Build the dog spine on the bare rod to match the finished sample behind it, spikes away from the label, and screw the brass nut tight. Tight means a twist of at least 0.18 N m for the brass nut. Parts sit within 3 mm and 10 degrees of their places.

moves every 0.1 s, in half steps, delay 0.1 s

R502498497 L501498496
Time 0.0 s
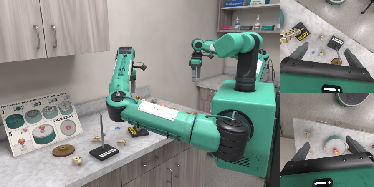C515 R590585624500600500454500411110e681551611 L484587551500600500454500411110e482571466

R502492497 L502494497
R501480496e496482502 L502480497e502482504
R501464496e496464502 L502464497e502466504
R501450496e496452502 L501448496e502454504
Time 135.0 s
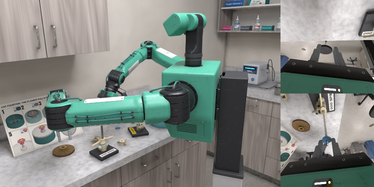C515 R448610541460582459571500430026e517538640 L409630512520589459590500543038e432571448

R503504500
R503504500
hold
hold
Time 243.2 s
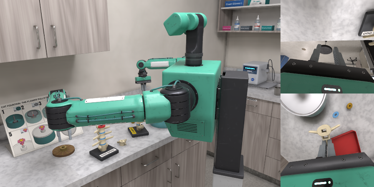C515 R503623677505599487406500467004e593565666 L409630513520589459590500543038e432572448

R428484426499490502500e429488504
R431482422499490502500
R436478419500492500500
R444480415500492500500
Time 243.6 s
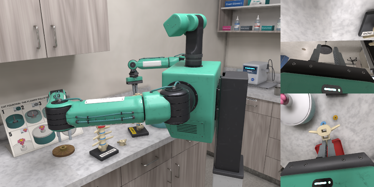C515 R488620662506599487408500460004e579563667 L409630513520589459590500543038e432572448

R448484413500490500500
R450484410499490502500
R452484408499492502500
R453486407500492500500e430488490
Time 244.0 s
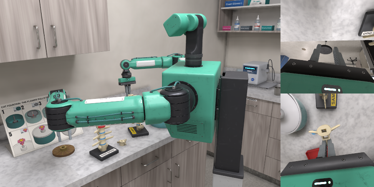C515 R479617646507599487411500455004e570562666 L409630513520589459590500543038e432572448

R453488407500490500500
R454486408500490500500
R457486407500490500500
R461484405500492500500e427488477
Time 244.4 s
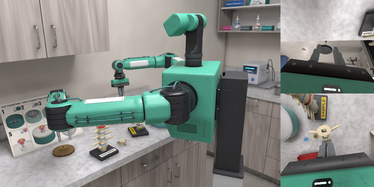C515 R467615624508599488415501448004e552560663 L409630513520589459590500543038e432572448

R465480403499492502500
R470476400499492502500
R476474399500490500500
R482474401500490500500
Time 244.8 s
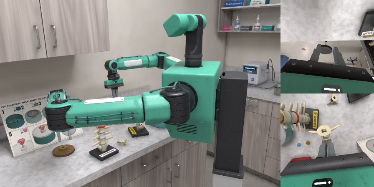C515 R461610604508599488418500443004e538557657 L409630513520589459590500543038e432572448

R484476402500490500500e434484465
R479476402499492502500
R475474401499492502500
R474476402500490500500e427484444
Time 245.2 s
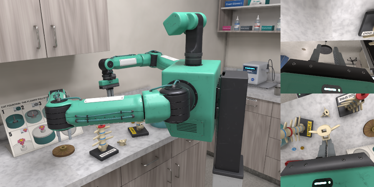C515 R456606583509599489422500438004e524554649 L409630513520589459590500543038e432571448

R471474403500490500500
R470476404500492500500
R467478407499492502500
R466488416499494502500e438492436
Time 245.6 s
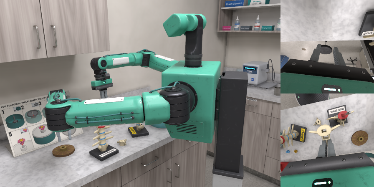C515 R449601563510599490426500433004e509550636 L409630512520589459590500543038e432572448

R464496425
R466500442
R474502458
R487500480
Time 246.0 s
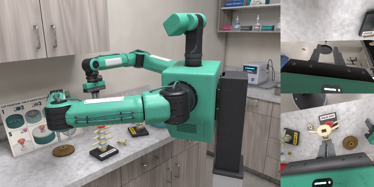C515 R441601551510599490427500432004e500550625 L409630512520589459590500543038e432572448

R499498494
hold
hold
hold
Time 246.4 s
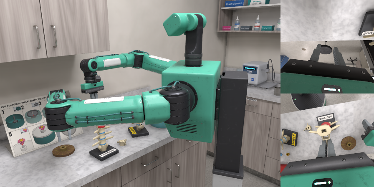C515 R441601550509599489427500432004e499550624 L409630512520589459590500543038e432572448

hold
R502500501
R503500502
hold
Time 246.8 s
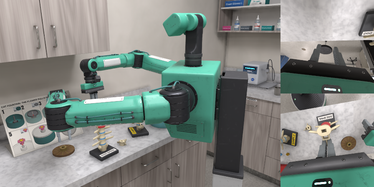C515 R441601550510599490427500432004e499550625 L409630512520589459590500543038e432572448

hold
hold
R504504498
R505510496
R505512496
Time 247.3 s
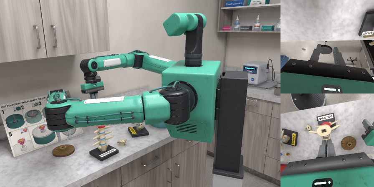C515 R441602550510599490427500432004e499550625 L409630512520589459590500543038e432572448

R505510496
R505506496
R506502499
R504500501
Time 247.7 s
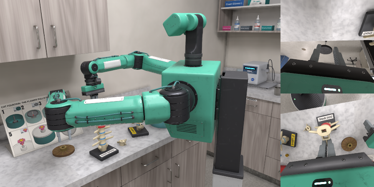C515 R441604549509599490427500432004e499551625 L409630512520589459590500543038e432572448

hold
hold
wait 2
R502498501
R502500501
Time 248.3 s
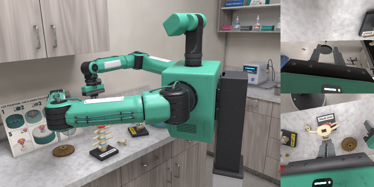C515 R442604549510599490427500432004e499551625 L409630512520589459590500543038e432572448

hold
R503502500
R503502500
R503504500
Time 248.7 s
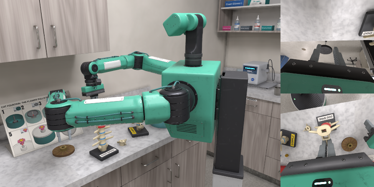C515 R441605549510599490427500432004e499552625 L409630512520589459590500543038e432572448

R503506500
R503508500
R503508500
R502506501
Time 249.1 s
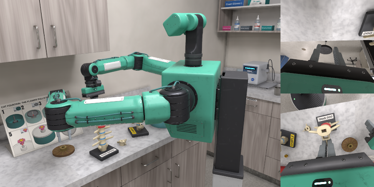C515 R441607549510599490427500432004e499553625 L409630512520589459590500543038e432572448

R502504501
R503504500
hold
R503502500
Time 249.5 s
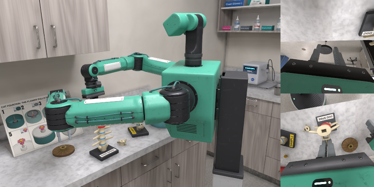C515 R441608549510599490427500432004e499554625 L409630512520589459590500543038e432572448

hold
R504502501
hold
R502502501
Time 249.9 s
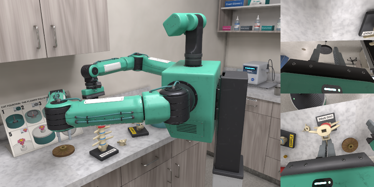C515 R442609549510599490427500432004e499554625 L409630512520589459590500543038e432572448

hold
R503502500
R503504500
R503508500
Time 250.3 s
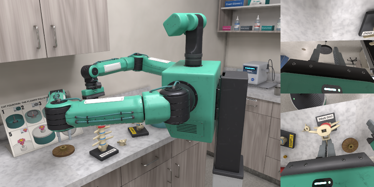C515 R441609549510599490427500432004e499554625 L409630512520589459590500543038e432572448

R503508500
R503510500
R503510500
R503510500
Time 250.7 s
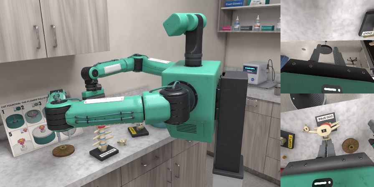C515 R441612549510599489427500432004e499556625 L409630512520589459590500543038e432572448

R503508500
R503508500
R502510501
R502510501
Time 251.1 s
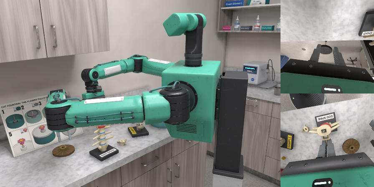C515 R441614549510599490427500432004e499557625 L409630512520589459590500543038e432572448

R503510500
R503510500
R503510500
R503510500
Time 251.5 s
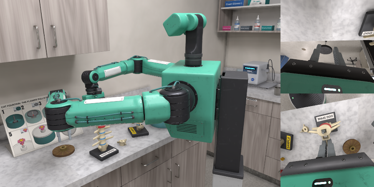C515 R441616549510599490427500432004e498558625 L409630512520589459590500543038e432572448

R503510500
R503510500
R503510500
R503510500
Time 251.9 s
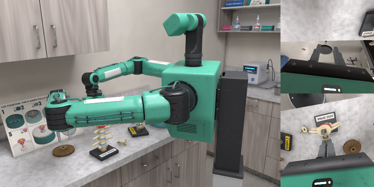C515 R441619549510599489427500432004e498560625 L409630512520589459590500543038e432572448

R503510500
R503510500
R503508500
R503506500
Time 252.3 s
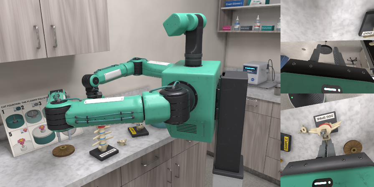C515 R441622549510599490427500432004e498561625 L409630512520589459590500543038e432572448

R503504500
R503504500
hold
R502502501
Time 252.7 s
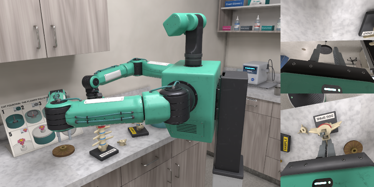C515 R441623549510599490427500432004e498562625 L409630512520589459590500543038e432572448

hold
R503500500
R503500500
hold
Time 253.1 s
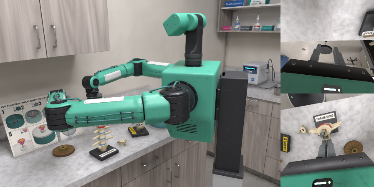C515 R441623549510599490427500432004e498562625 L409630512520589459590500543038e432572448

R503500500
R503500500
R503502500
hold
R503498500
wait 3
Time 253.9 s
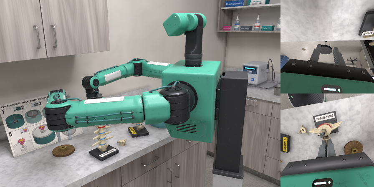C515 R441623549510599489427500432004e498562625 L409630512520589459590500543038e432572448

hold
R503498500500500500518
hold
hold
hold
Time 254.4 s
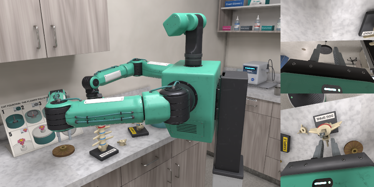C515 R441623549510599489427500432022e498562625 L409630512520589459590500543038e432572448

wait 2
R489492512
R475488526500500500505
R470488550500496500500
R476494567500490500503
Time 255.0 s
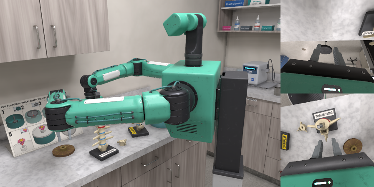C515 R437622555510599490428500431027e499562626 L409630512520589459590500543038e432572448

R496496582498480499500
R516498588497470498508e534500541
R530498590497466498500
R532498590500466497500
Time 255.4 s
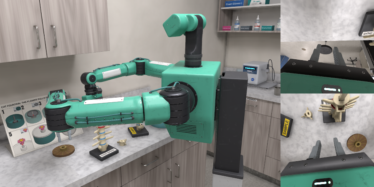C515 R438622572513599490442499418038e506562635 L409631512520589459590500543038e432573448

R536498588498466496500
R540500586498466496500
R542500584499466494500e544500538
R541502581501466496500
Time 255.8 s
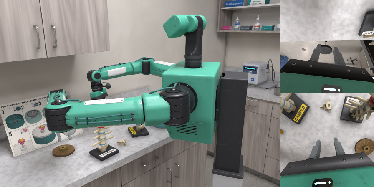C515 R446622591518598492464499407038e516563644 L409630512520589459590500543038e432572448

R542508580501466496500
R545514579499466494500
R545516579499466494500e541504529
R542520577501468496500
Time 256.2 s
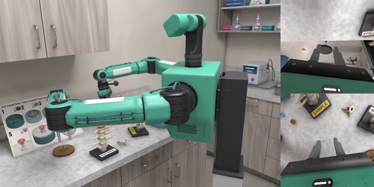C515 R455625608523597497488499401038e526564652 L409630512520589459590500543038e432572448

R543522575501466496500
R543524575501466496500
R542522577501466496500
R542526577501466496500
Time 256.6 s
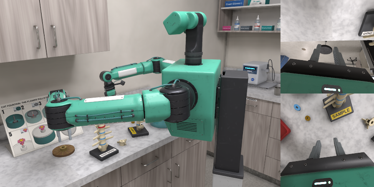C515 R464630624526597503513499401038e536566657 L409630513520589459590500543038e432571448

R546528575502466497500e543504520
R551528569502466497500
R553532563504466495500
R557536558504466495500
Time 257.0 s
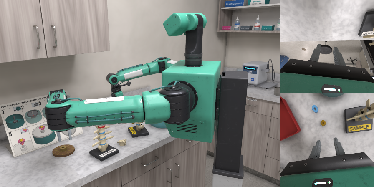C515 R474636639527596511537500407038e547567661 L409630513520589459590500543038e432572448

R560542553504466495500
R561542549502466497500
R563546545502466497500e553506513
R565546544502468497500
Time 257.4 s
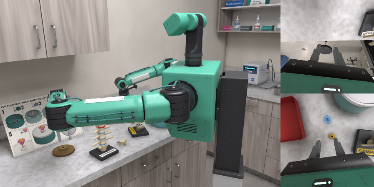C515 R487646650526595519559500419038e559569665 L409630513520589459590500543038e432572448

R562542534502474497500
R559540525502480497500
R548532513
R535524507
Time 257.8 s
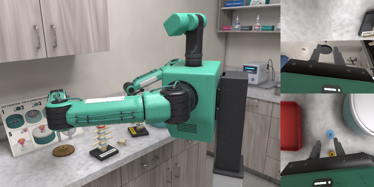C515 R499655656524594524570500429038e570571666 L409630513520589459590500543038e432572448

R517510500
hold
hold
R501498498
hold
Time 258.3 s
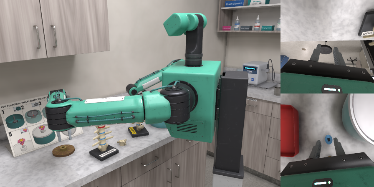C515 R501657657524594524570500429038e572572666 L409630513520589459590500543038e432572448

R504502498500498500500
R504506498
R506508499502498501500
R506508499502498501500
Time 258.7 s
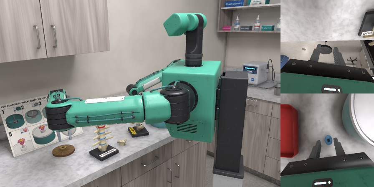C515 R501658657524594524571500430038e572572666 L409630513520589459590500543038e432572448

R506508499
R504508501500498500500
R504508501
R504508501500498500500
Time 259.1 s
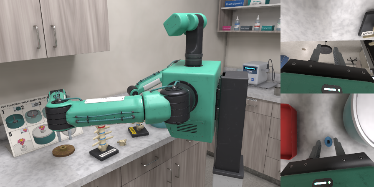C515 R502660658523594525572500431038e573573666 L409630513520589459590500543038e432572448

R504510498
R504510498
R504508498
R503508500502498501500
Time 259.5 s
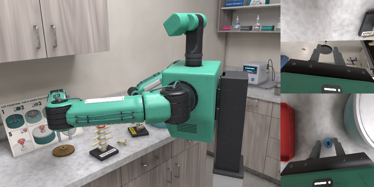C515 R503663658523594525572500431038e573573666 L409630513520589459590500543038e432572448

R502508497
R501506496
R501502496
R500502497
